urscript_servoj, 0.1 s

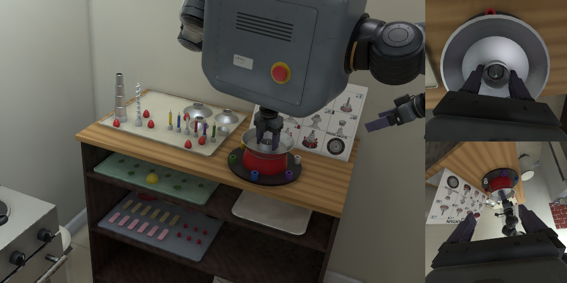R joints -53 116 19 126 -8 21 60, 376 -182 309, 7 76 -64, -100 9 0, 94. L joints 56 41 -93 109 -66 -41 -34, 377 169 98, 17 -1 -98, -6 -100 0, 56. Torso joints 650. Base. Camera -896 -429 861, 73 48 -49, 58 -81 7
servoj([-0.9297, 2.0312, 0.3246, 2.1930, -0.1449, 0.3660, 1.0420]) # right
rq_move(0) # right
servoj([0.9774, 0.7202, -1.6207, 1.8972, -1.1560, -0.7076, -0.5987]) # left
rq_move(103) # left
set_torso([0.650])
set_base([0.000, 0.000, 0.0000])

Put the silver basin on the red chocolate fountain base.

servoj([0.9744, 0.7183, -1.6220, 1.8912, -1.1511, -0.7077, -0.6035]) # left
rq_move(130) # left
